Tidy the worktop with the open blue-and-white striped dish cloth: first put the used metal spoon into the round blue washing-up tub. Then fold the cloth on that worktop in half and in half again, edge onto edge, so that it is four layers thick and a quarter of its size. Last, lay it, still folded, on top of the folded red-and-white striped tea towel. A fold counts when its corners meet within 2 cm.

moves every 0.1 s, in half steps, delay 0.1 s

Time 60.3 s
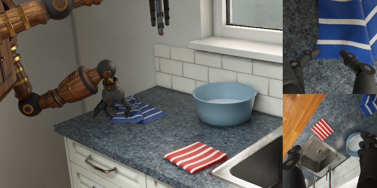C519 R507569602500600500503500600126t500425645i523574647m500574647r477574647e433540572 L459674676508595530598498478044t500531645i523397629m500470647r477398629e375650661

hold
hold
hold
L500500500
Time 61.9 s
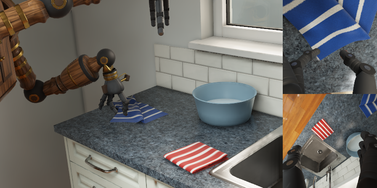C519 R507569602500600500503500600126t500425645i523574647m500574647r477574647e432539572 L461669677514599499561491421044t500531645i523397629m500470647r477398629e375645687

L500500500514600500500
L500500500514600500500
L500498500516600498500
L498498499516600498500
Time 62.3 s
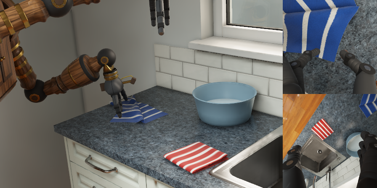C519 R507569603500600500503500600126t500425645i523574647m500574647r477574647e432539572 L461670677514599499488501401044t500531645i523397629m500470647r477398629e375645688

L498500499514600500500
L498500499514600500500
L500500500514600500500
L500500500514600500500
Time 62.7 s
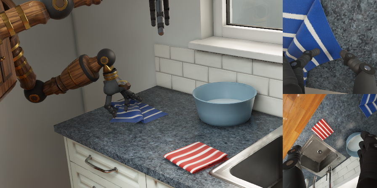C519 R507569602500600500503500600126t500425645i523574647m500574647r477574647e433540572 L461670677514599500422511438044t500531645i523397629m500470647r477398629e375645687

L500498500513600499500
L498498499513600499500
L500502500511584502500
L502510501498546511500
